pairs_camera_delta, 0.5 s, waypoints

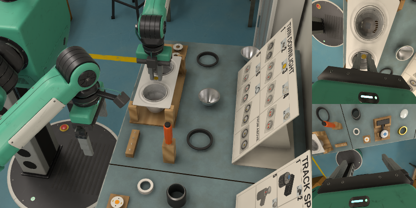R -146 66 965, 6 67 74, -19 74 -65, 110. L 0 -95 1364, 6 67 74, 98 11 -18, 18. Base. Camera 1868, -6 -67 -74

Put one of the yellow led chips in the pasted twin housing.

R: position x=+0 y=+0 z=+0 rotation rx=-0.1 ry=+0.0 rz=+0.0 | L: position x=-5 y=+32 z=-12 rotation rx=-0.2 ry=+0.0 rz=-0.2 grip=-3 | base forward=+0 left=+0 turn_left=+0.0
